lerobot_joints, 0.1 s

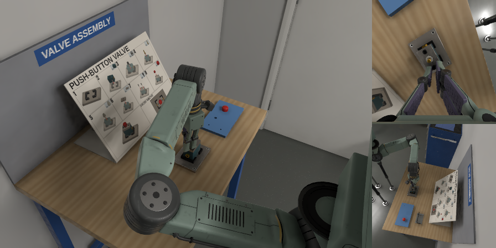R joints -32 106 77 109 71 96 40, 631 -192 944, 0 0 -100, -86 50 0, 8. Torso joints 616. Base. Camera 340 411 1628, 33 -67 -67, -88 -47 3
{"j1.pos": -32.1, "j2.pos": 105.5, "j3.pos": 77.1, "j4.pos": 109.3, "j5.pos": 71.1, "j6.pos": 96.5, "j7.pos": 40.1, "grip.pos": 7, "t1.pos": 615.5, "forward.pos": 0.0, "left.pos": 0.0, "turn_left.pos": 0.0}

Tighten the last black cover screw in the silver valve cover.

{"j1.pos": -30.8, "j2.pos": 102.5, "j3.pos": 75.5, "j4.pos": 108.7, "j5.pos": 73.3, "j6.pos": 99.3, "j7.pos": 68.1, "grip.pos": 0, "t1.pos": 615.5, "forward.pos": 0.1, "left.pos": 0.0, "turn_left.pos": 0.0}
